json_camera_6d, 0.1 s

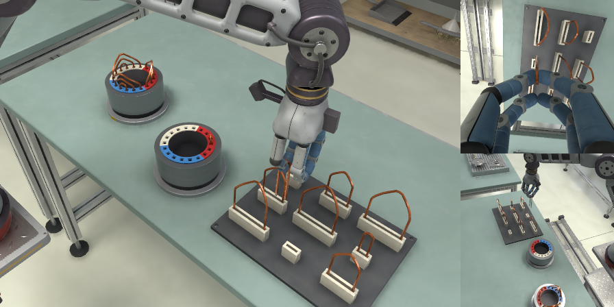R 107 22 746, 0 71 70, 53 -59 60, 0, tips 18 -6 145, 18 6 145, -18 7 145, -18 -7 146. Base. Camera 1636, 1 -71 -71
{"arm": {"position": [0.107, 0.022, 0.746], "rotation": [-0.847, -0.375, 0.376, 0.531, -0.593, 0.605], "gripper": 0.000, "thumb": [0.018, -0.006, 0.145], "index": [0.018, 0.006, 0.145], "middle": [-0.018, 0.007, 0.145], "ring": [-0.018, -0.007, 0.146]}, "base": [0.000, 0.000, 0.000]}

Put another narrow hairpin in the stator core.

{"arm": {"position": [0.091, 0.007, 0.759], "rotation": [-0.890, -0.330, 0.314, 0.455, -0.626, 0.633], "gripper": 0.000, "thumb": [0.018, -0.004, 0.145], "index": [0.018, 0.005, 0.144], "middle": [-0.018, 0.005, 0.144], "ring": [-0.018, -0.004, 0.145]}, "base": [0.000, 0.000, 0.000]}
